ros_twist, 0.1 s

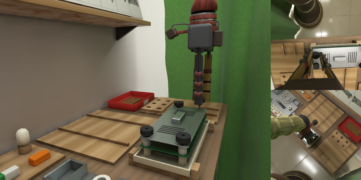R 452 -212 921, -1 0 -100, 62 78 0, 24. Camera 705 248 1056, -16 -96 -22, -98 18 -3

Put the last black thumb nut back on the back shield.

twist: {linear: {x: -0.002, y: 0.001, z: -0.010}, angular: {x: 0.00, y: 0.00, z: 0.00}}
gripper: {position: 0.018}
